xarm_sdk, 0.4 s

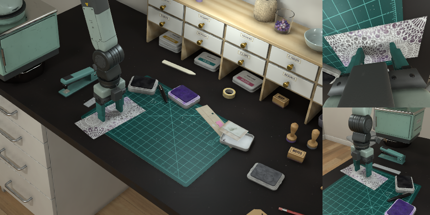R 445 37 25, 0 0 -100, -11 -99 0, 64. Camera 1435 -907 1180, -49 60 -64, 75 66 4
arm.set_servo_cartesian([445.0, 37.0, 24.7, -179.8, -0.1, -6.4])
arm.set_gripper_position(579)

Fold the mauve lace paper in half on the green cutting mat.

arm.set_servo_cartesian([445.3, 38.4, 17.1, -179.8, -0.1, -6.4])
